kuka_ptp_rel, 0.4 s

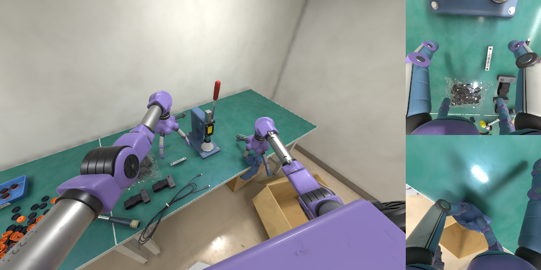R joints 16 32 79 69 -115 114, 565 -509 20, 4 1 -100, 15 -99 0, 32, tips 0 -26 179, 146 0 158, -1 25 179, -146 0 157. L joints 68 -23 17 25 -105 115, 736 -40 148, 0 0 -100, -49 -87 0, 195, tips 0 110 179, 110 0 179, 0 -110 179, -110 0 179. Camera 98 -26 784, 68 -23 -69, -32 -95 0

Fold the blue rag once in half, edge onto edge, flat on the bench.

R: PTP_REL {A1 -3.12, A2 2.00, A3 3.15, A4 2.01, A5 0.54, A6 1.38}
R: GRIP(35.8)
L: PTP_REL {A1 -0.21, A2 -0.03, A3 0.38, A4 0.02, A5 -0.25, A6 0.10}
